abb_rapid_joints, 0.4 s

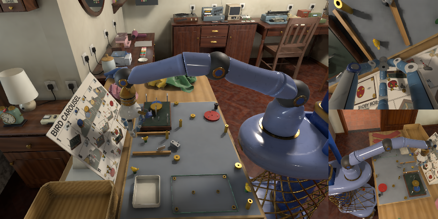R joints -3 61 -7 43 6 77 -33, 695 2 72, 0 0 -100, 86 51 0, 19, tips 0 -18 146, 17 9 146, -13 8 147. Torso joints 515. Base. Camera 554 653 648, 0 -81 -58, -100 1 -3
MoveAbsJ [-2.7,61.3,-6.9,42.5,6.0,76.5,-32.8], vmax, fine, tool0;
g_MoveTo 19.0;
Set_thumb [0.0,-17.8,146.3];
Set_index [16.7,9.3,146.4];
Set_middle [-13.5,7.8,146.7];
Set_torso [514.5];
Set_base [0.0,0.0,0.0];

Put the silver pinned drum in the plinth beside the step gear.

MoveAbsJ [-2.5,60.2,-6.8,42.3,6.0,77.8,-32.9], vmax, fine, tool0;
g_MoveTo 3.8;
Set_thumb [0.0,-9.8,143.3];
Set_index [4.7,3.3,140.4];
Set_middle [-2.0,1.7,140.7];
Set_base [0.2,-0.1,0.0];
